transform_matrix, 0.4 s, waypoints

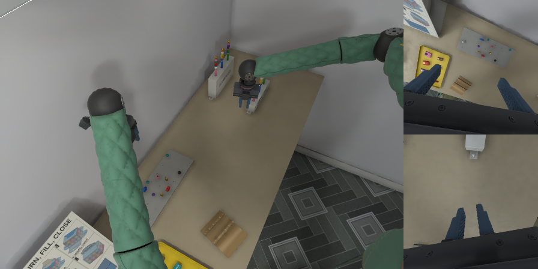R 631 -697 164, 0 0 -100, -99 -16 0, 23. L 888 -150 421, 0 0 -100, 0 -100 0, 110. Base. Camera 501 207 1123, 22 -56 -80, -94 -33 -2
right matrix: 0.162 -0.987 0.000 0.631 -0.987 -0.162 -0.002 -0.697 0.002 0.000 -1.000 0.164; gripper: 0.023
left matrix: 1.000 0.000 -0.001 0.888 0.000 -1.000 0.003 -0.150 -0.001 -0.003 -1.000 0.421; gripper: 0.110
base: 0.000 0.000 0.000

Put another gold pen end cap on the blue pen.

right matrix: 0.322 -0.947 0.006 0.704 -0.947 -0.322 0.000 -0.572 0.002 -0.006 -1.000 0.131
left matrix: 1.000 0.000 -0.002 0.889 0.000 -1.000 0.002 -0.150 -0.002 -0.002 -1.000 0.421
